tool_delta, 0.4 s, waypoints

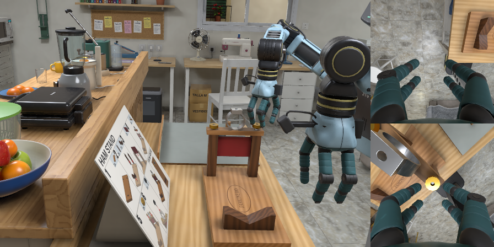R 257 340 1066, 0 100 0, 69 0 72, 38, tips 18 -27 131, 19 27 131, -19 27 131, -19 -27 131. L 248 292 549, 0 100 0, -2 0 100, 46, tips 19 31 131, 19 -31 131, -19 -31 131, -19 31 131. Base. Camera 573, 1 32 95, 100 -3 0

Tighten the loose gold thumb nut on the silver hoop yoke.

R502510499500500448479t500511500i500489500m500489500r500511500 L500500500500500500499t500500500i500500500m500500500 B500500500
